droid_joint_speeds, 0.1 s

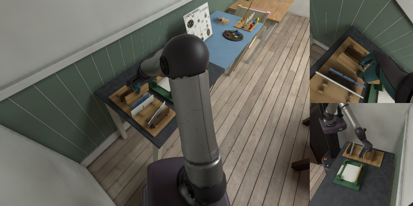R joints -22 37 -2 94 34 25 -53, 559 239 103, -8 -9 -99, 70 71 -12, 7, tips 15 34 124, 23 56 125, 7 55 126, -10 40 61, -20 39 55. Torso joints 705. Camera 16 152 731, 58 -2 -81, -4 -100 0

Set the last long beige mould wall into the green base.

[0.32, -0.19, 0.35, 0.18, 0.26, -0.20, -0.35, 1.00, 0.000, 0.000, 0.000, 0.000, 0.000, 0.000, 0.000, 0.000, 0.000, 0.000, 0.000, 0.000, -0.005, 0.000, -0.013, 0.000]
